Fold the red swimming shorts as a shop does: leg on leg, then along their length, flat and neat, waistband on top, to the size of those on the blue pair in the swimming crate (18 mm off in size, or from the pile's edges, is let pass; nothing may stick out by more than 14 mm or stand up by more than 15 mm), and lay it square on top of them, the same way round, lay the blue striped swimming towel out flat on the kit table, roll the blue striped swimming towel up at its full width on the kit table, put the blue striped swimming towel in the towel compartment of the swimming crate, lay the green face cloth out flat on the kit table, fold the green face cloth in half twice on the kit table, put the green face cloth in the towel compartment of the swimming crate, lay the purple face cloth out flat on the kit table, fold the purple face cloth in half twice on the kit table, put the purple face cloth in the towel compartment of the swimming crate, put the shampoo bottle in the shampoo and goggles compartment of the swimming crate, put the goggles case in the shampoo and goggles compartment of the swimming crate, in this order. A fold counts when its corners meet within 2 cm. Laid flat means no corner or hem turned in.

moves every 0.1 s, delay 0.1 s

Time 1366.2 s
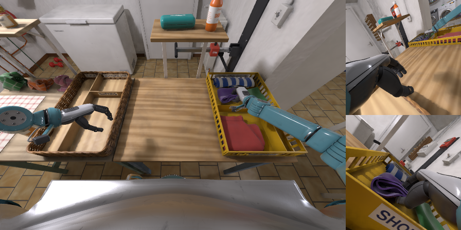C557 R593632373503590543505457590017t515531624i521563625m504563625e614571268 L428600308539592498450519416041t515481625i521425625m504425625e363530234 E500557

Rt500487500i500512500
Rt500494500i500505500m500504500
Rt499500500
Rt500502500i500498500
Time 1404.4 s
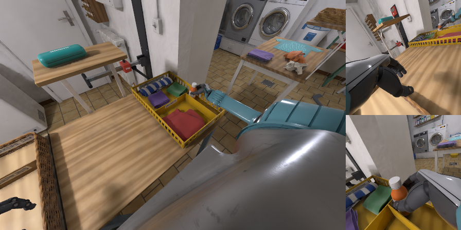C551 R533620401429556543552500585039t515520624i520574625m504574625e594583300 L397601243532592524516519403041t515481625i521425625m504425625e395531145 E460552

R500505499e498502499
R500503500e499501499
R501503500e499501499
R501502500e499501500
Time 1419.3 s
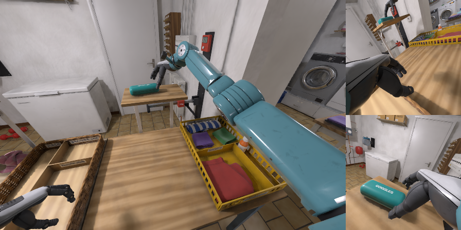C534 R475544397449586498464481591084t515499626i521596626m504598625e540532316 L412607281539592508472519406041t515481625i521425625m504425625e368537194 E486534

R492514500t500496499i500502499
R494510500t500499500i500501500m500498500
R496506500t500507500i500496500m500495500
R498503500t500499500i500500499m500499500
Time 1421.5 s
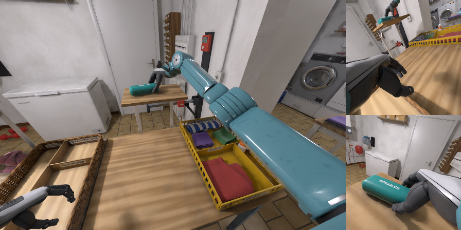C534 R471551397449586498464481591053t515512625i521581625m504580625e538536316 L412607281539592508472519406041t515481625i521425625m504425625e368537194 E486534

hold
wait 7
R504491498
R508483495
R509480495
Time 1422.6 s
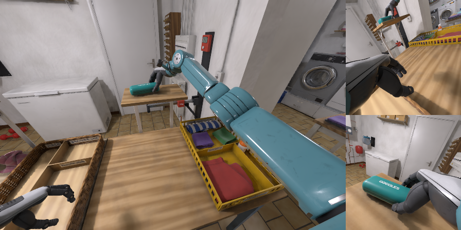C534 R472549396449586498464481591053t515512625i521581625m504580625e539536316 L412607281539592508472519406041t515481625i521425625m504425625e368537194 E486534

R507484496
R504488497
R503492498
hold
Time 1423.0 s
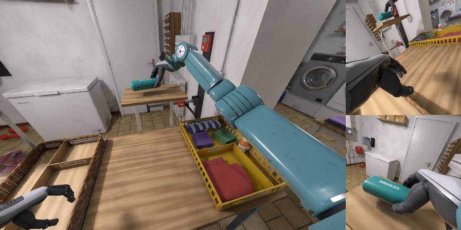C534 R475543395449586498464481591053t515512625i521581625m504580625e543535316 L412607281539592508472519406041t515481625i521425625m504425625e368537194 E486534

hold
hold
R511491492500502500500t501527494
R522483483501505500500e537513506
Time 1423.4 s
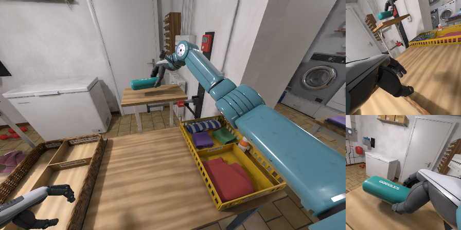C534 R475542394449586498464481591053t515512625i521581625m504580625e543535316 L412607281539592508472519406041t515481625i521425625m504425625e368537194 E486534

R529481480501507500500e541513504
R529484480500507500500
R529485481500507500500
R529487481500507500500
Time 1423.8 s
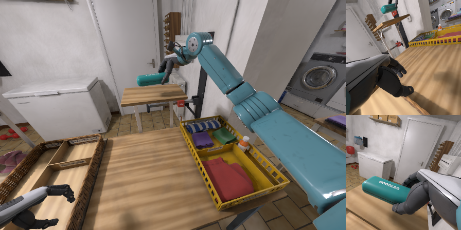C534 R487534386449586505474479594053t514512624i521580625m504580625e558540318 L412607281539592508472519406041t515481625i521425625m504425625e368537194 E486534

R531491482500507500500
R531495483500507500500
R532498483500509499500
R532500484499511499500
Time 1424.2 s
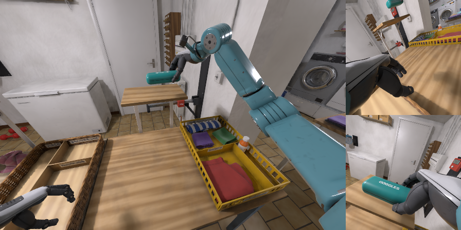C534 R501531378450586513487478597053t514512624i521580625m504580625e573544316 L412607281539592508472519406041t515481625i521425625m504425625e368537194 E486534

R533501484498512499500
R535503485498513498500
R535504485499513498500
R535504486499513498500
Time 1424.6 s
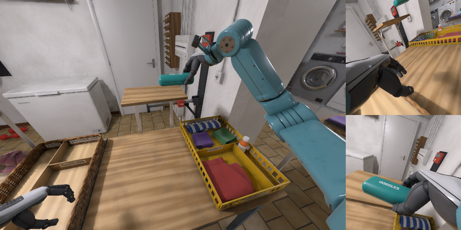C534 R514532373454587519502480598053t514512624i521580625m504580625e581545314 L412607281539592508472519406041t515481625i521425625m504425625e368537194 E486534

R535505486499513498500e525500489
R536506486499513498500e525499488
R535507487498513498500e523500488
R534507487498512498500
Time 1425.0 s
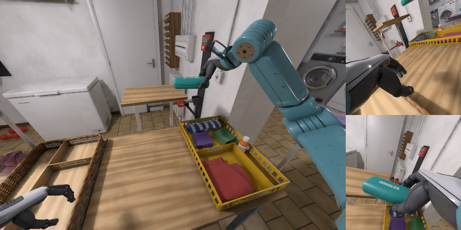C534 R530534367461588527521480596053t514512624i521580625m504580625e592546309 L412607281539592508472519406041t515481625i521425625m504425625e368537194 E486534

R533506487499512498500
R533507487499513498500
R532508487498512498500t503527495
R531510488496511498500
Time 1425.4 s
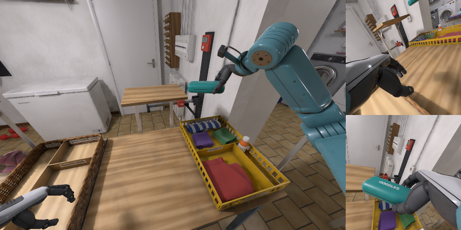C534 R546538362470590532539481590053t514512624i521580625m504580625e603547302 L412607281539592508472519406041t515481625i521425625m504425625e368537194 E486534

R530512488496511498500e521493483
R530513488496512498500e523491481
R531515488496511498500
R531517488496511498500
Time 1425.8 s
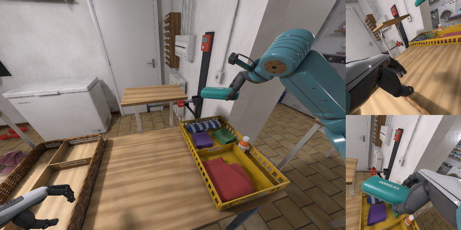C534 R557543357476592532552484584053t514512624i521580625m504580625e610545297 L412607281539592508472519406041t515481625i521425625m504425625e368537194 E486534

R530518489496511498500
R530520489496511498500
R529521489496511498500
R528521489496511498500
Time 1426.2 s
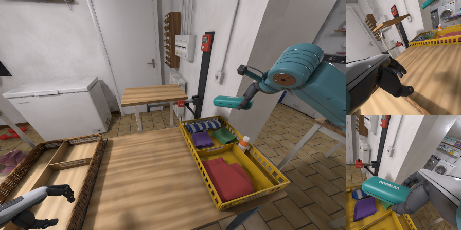C534 R571551352484594530564487575053t514512624i521580625m504580625e617545288 L412607281539592508472519406041t515481625i521425625m504425625e368537194 E486534

R527522489497512498500
R527523489497512498500
R526523489496511498500
R525523488496511499500
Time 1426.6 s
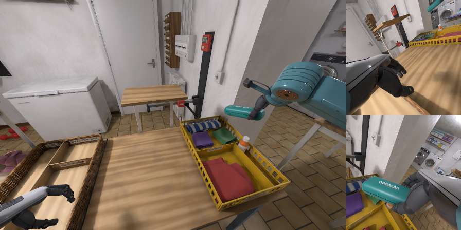C534 R583561348492596528576488564053t514512624i521580625m504580625e623543280 L412607281539592508472519406041t515481625i521425625m504425625e368537194 E486534

R523523489496511499500
R522523489496511498500
R522524489496509498500
R523525488495507499500
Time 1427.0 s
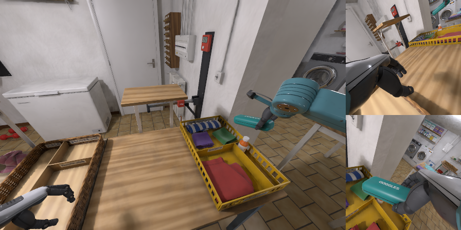C534 R593571343498597523585490552053t514512624i521580625m504580625e627541273 L412607281539592508472519406041t515481625i521425625m504425625e368537194 E486534

R523528486495507499500
R523530486495507499500
R522532487495506499500
R522532487495506499500
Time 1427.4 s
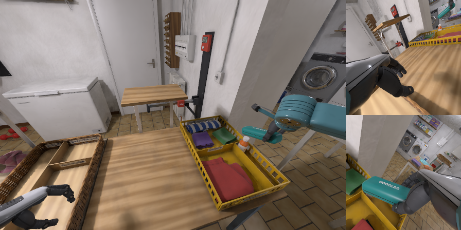C534 R603583337501599516590492544053t514512624i521580625m504580625e629536266 L412607281539592508472519406041t515481625i521425625m504425625e368537194 E486534

R520531487495507499500
R518530488495507499500
R516526490495506499500
R513522491495506499500
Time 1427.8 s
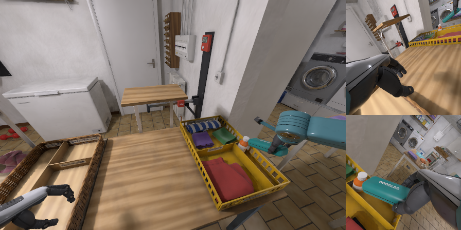C534 R611597332504600508593494536053t515512624i521580625m504580625e630534263 L412607281539592508472519406041t515481625i521425625m504425625e368537194 E486534

R509515494495507499500
R506510497495506499500
R503504499
R501501499499501500500
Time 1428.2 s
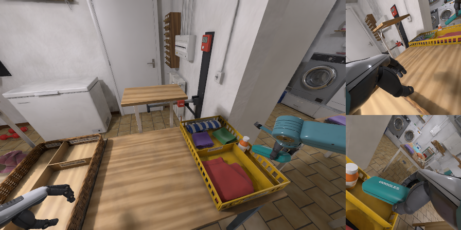C534 R615603329505600501596495528053t515512624i521580625m504580625e630536264 L412607281539592508472519406041t515481625i521425625m504425625e368537194 E486534

hold
hold
hold
E492504
E468517
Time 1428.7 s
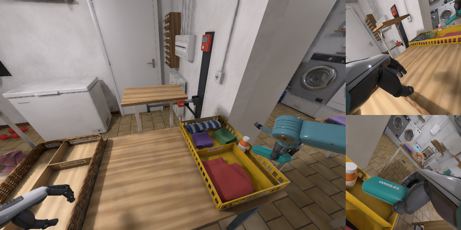C534 R615603329505600500596495528053t515512624i521580625m504580625e630536265 L412607281539592508472519406041t515481625i521425625m504425625e368537193 E486535

E436535
E409550
E399555
E410549
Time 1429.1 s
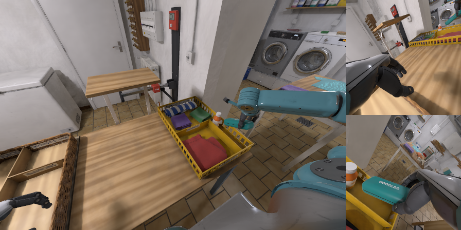C543 R582599359505600502585495553053t515512624i521580625m504580625e614533301 L401604257535592518499519402041t515481625i521425625m504425625e382534161 E470543

E439533
hold
hold
hold
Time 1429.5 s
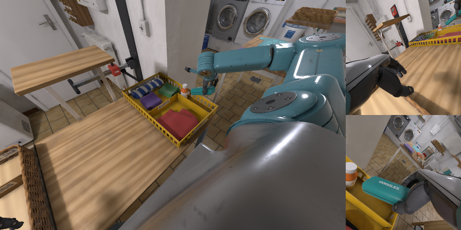C551 R545597379504600503568495573053t515512624i521580625m504580625e591530332 L397601233529592527525519405041t515481625i521425625m504425625e404531135 E454551

Rt504528495
hold
hold
R499509500
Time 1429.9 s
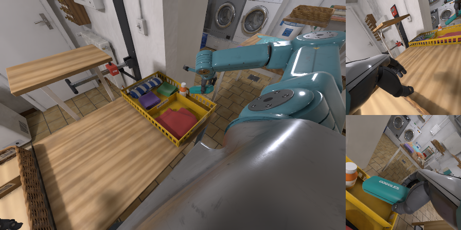C551 R545597379504600503567495574053t516512624i521580625m504579625e591530332 L397601232529592527525519405041t515481625i521425625m504425625e404531135 E454552

R498518501
R498522501
R499520501t501528495
R499519501
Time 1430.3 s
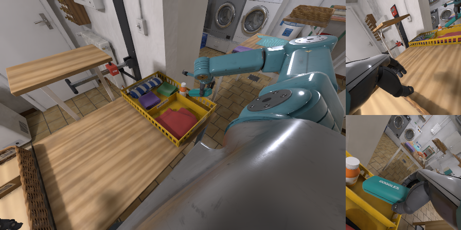C551 R544604379504600503568495574053t516512624i521580625m504579625e590533333 L397601232529592527525519405041t515481625i521425625m504425625e405531134 E454552

R499518500
R499517500
R499517501
R499516501
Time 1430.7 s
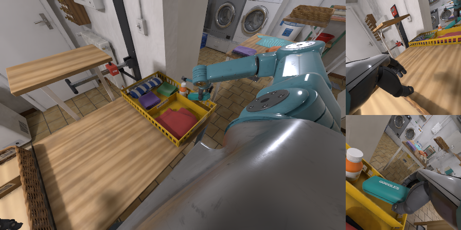C551 R544611380504600503567495574053t515512624i521580625m504579625e588537335 L397601232529592527525519405041t515481625i521425625m504425625e404531135 E454552

R499515501
R499513501
R500511500
R500509499
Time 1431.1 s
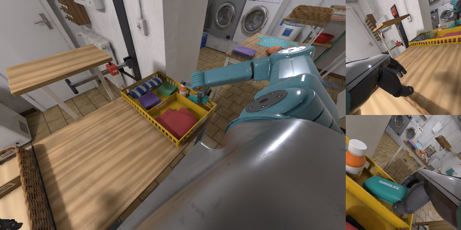C551 R543618380504600503568495574053t515512624i521580625m504579625e586540335 L397601232529592527525519405041t515481625i521425625m504425625e405531135 E454552

R500507500
R500505500
R500503500
hold
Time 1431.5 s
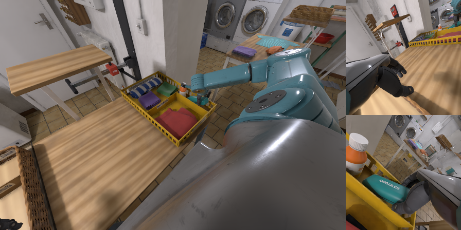C551 R543620380504600503567495574053t515512624i521580625m504579625e586542336 L397601232529592527525519405041t515481625i521425625m504425625e405531135 E454552

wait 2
R500501500t500514498i500491499m500495499
Rt500499500i500499500m500499500
Ri500501500m500501500
Rt500499500i500501500m500501500
Ri500501500m500502500
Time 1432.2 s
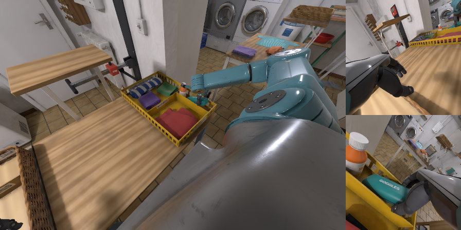C551 R543621380504600503567495574057t515509624i521582625m504580625e586542336 L397601232529592527525519405041t515481625i521425625m504425625e404531135 E454552

Rt500499500i500502500m500502500
Rt500498500i500503500m500503500
Ri500501500m500502500
Rt500498500i500501500m500502500
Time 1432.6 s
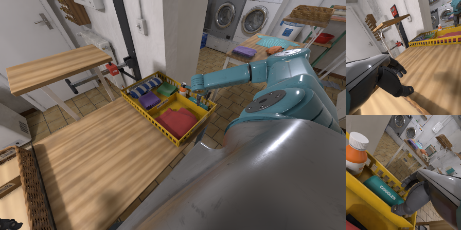C551 R543621380504600503567495574060t515508624i521584625m504583625e586542336 L397601232529592527525519405041t515481625i521425625m504425625e404531135 E454552

Rt500498500i500501500
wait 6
R500492500i500501500m500501500
R500484500i500502500m500502500
R499479499
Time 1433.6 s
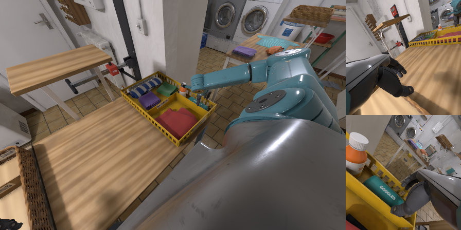C551 R543620380504600503567495574063t515506624i521585625m504584625e586542336 L397601232529592527525519405041t515481625i521425625m504425625e404531135 E454552

R498478498t500499500i500503500m500503500
R496474494502498501500t500498500i500503500m500504500
R494470489504495501500m500503500
R491467483504493501500t500495500i500505500m500505500
